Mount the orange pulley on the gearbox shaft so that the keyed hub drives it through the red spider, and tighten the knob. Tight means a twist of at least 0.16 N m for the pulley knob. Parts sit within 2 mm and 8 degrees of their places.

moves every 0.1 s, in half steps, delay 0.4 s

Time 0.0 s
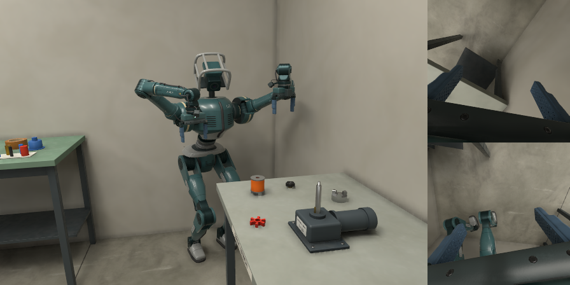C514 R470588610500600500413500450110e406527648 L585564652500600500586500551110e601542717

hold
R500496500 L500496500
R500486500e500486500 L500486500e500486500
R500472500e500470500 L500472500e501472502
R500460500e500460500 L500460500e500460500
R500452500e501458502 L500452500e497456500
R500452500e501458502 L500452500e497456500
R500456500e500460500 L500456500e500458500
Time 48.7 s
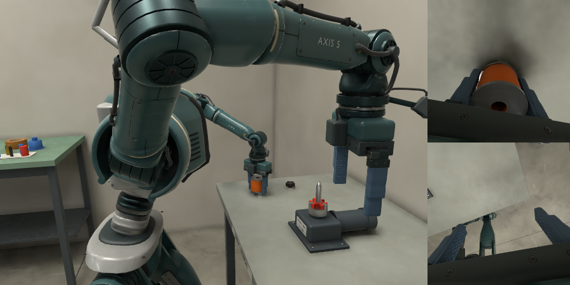C514 R557553364500600500500500400110e492492327 L540629547500600500571500430059e479541576

L504426492500504500500
L507416487500510500500
L510414480500514500500
L512418470501514502500
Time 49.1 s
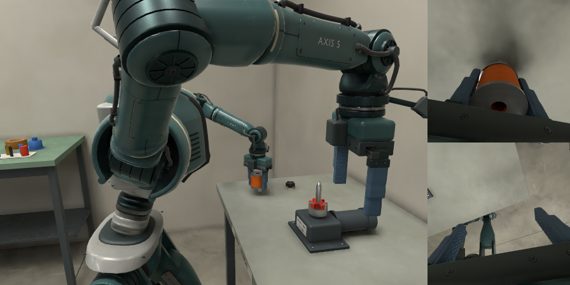C514 R557553364500600500500500400110e492492327 L540620546501600500571500430059e475540576

L517422459501516502500
L522428453500516500500e541478491
L526436445500516500500e551470488
L528444438500516500500e559468485
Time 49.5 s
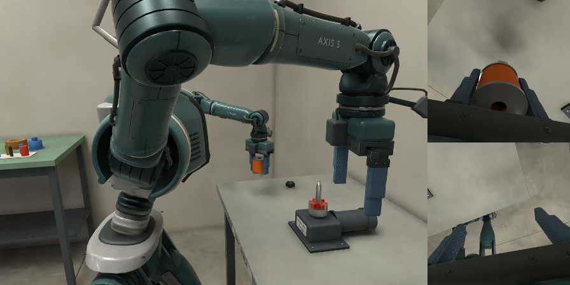C514 R557553364500600500500500400110e492492327 L542602542501600500564500424059e476539576

L530450434498516501500e561466481
L529454432498516501500e565468476
L531460428500514500500e568470470
L533466422499514498500e569470465
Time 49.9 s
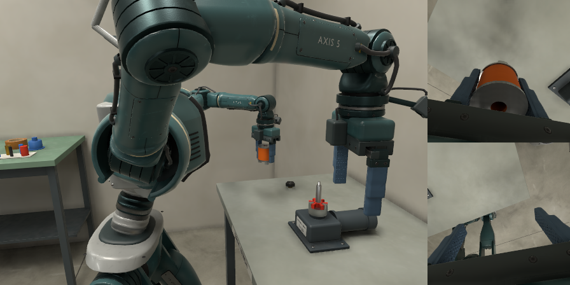C514 R557553364500600500500500400110e492492327 L547588530501600501555500416059e486533574

L533470419499516498500e570468456
L533472419500516500500
L533476419500516500500
L533482419500516500500
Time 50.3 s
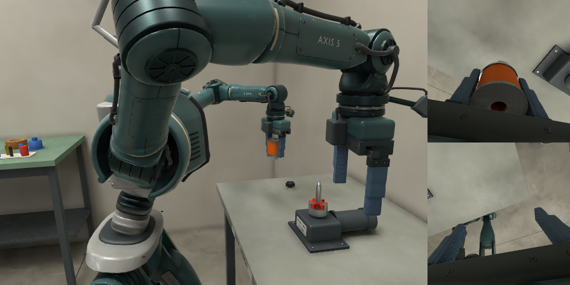C514 R557553365500600500500500400110e492492327 L554580514500600500545500411059e501526567

L533486419499516498500
L533488419499516498500
L535494420499516498500
L535500420500516500500e549488432
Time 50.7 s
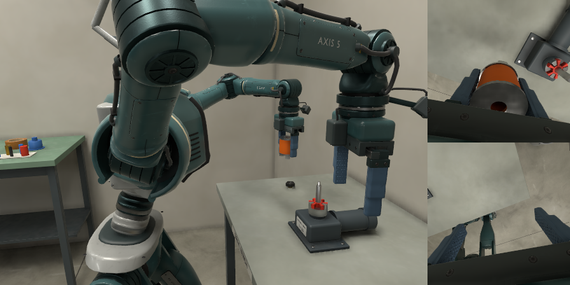C514 R557553364500600500500500400110e492492327 L562575497500600501533501406059e516521556

L533508419500514500500
L533514422499510498500
L527524436499506498500
L520530454
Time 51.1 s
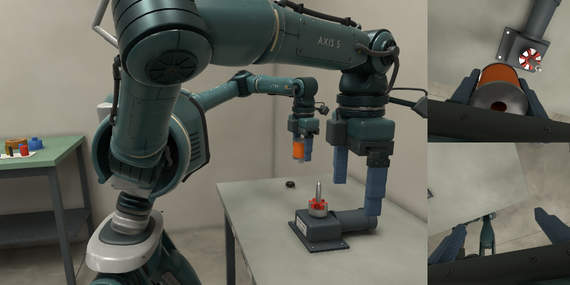C514 R557553364500600500500500400110e492492327 L570574479500600500522500402059e528518542

L510530474
L504524489
L502512496
hold
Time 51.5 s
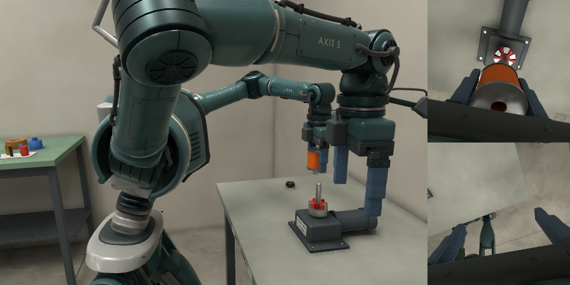C514 R557553364500600500500500400110e492492327 L576579465500600500517500401059e536520529

L500498500
hold
hold
L500502503
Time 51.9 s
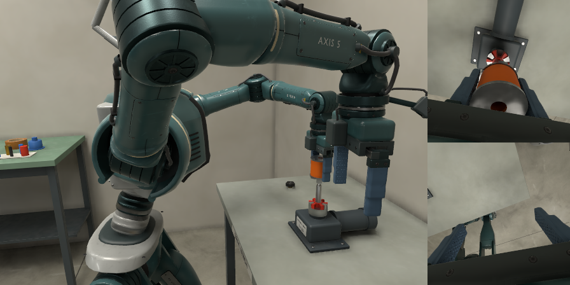C514 R557553364500600500500500400110e492492327 L576583464501600500517500401059e537522528

L500506503
L498508504
L498508504
L498510501
L500510500
L500510500
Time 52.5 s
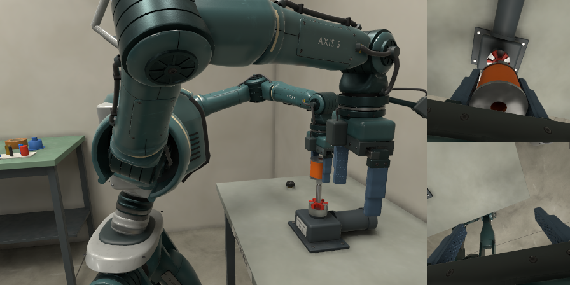C514 R557553364500600500500500400110e492492327 L576584464500600500517500401059e537522528

L500510500
L498510501
L500508500
L500508500
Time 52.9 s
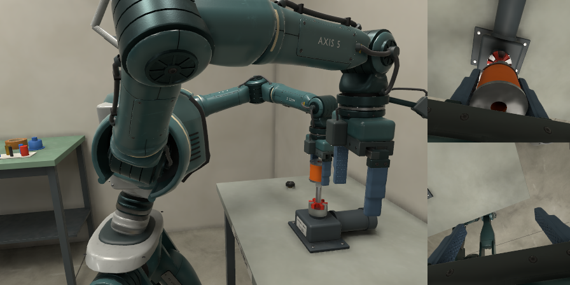C514 R557553364500600500500500400110e492492327 L576586464500600500517500401059e537524528

L500510500
L499510498
L500510500
L500512503
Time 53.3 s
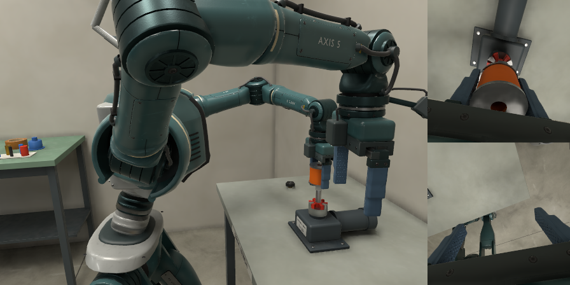C514 R557553364500600500500500400110e492492327 L576589464500600500517500401059e538525528

L500510503
L500510503
L500510503
L500512503
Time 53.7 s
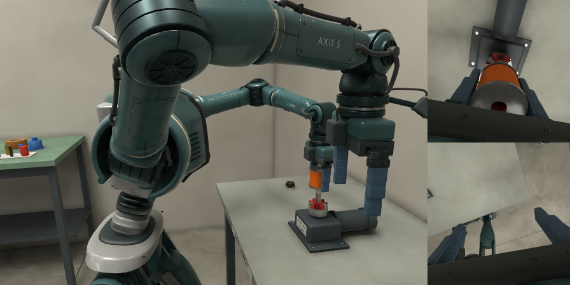C514 R557553364500600500500500400110e492492327 L576592464500600500517499401059e538526528

L498510501
L498510501
L498510501
L500510503
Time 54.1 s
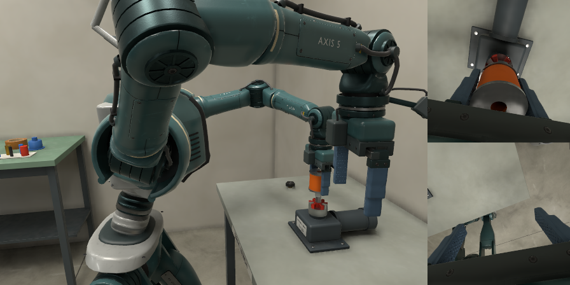C514 R557553364500600500500500400110e492492327 L576594464501600500517500401059e538527528

L500510503
L500510503
L500510503
L500510503
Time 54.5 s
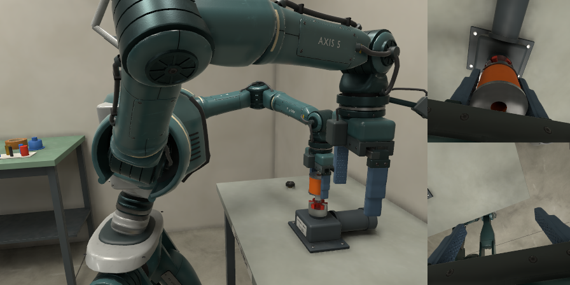C514 R557553364500600500500500400110e492492327 L576597464501600500517500401059e538529528

L500510503
L500510503
L500510503
L500510503
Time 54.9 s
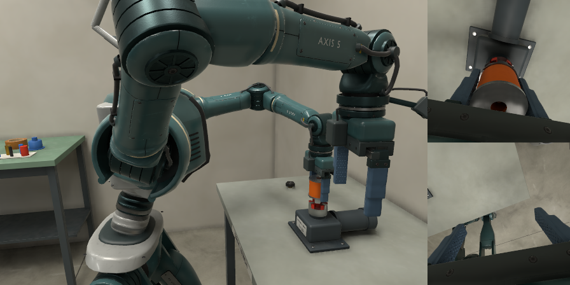C514 R557553364500600500500500400110e492492327 L576599464501600500517500401059e539530528

L500510503
L500510503
L500508503
L500504503
